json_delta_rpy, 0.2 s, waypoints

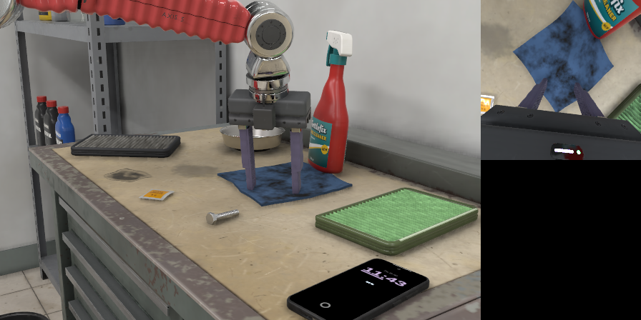R 223 741 918, -14 17 -98, 76 65 1, 70. Camera 988 189 1216, -82 52 -26, 53 85 0

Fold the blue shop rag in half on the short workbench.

{"arm": {"position": {"x": 1.6, "y": -2.0, "z": -2.4}, "rotation": {"roll": -0.2, "pitch": -0.1, "yaw": 0.1}, "grip": 0.55}}
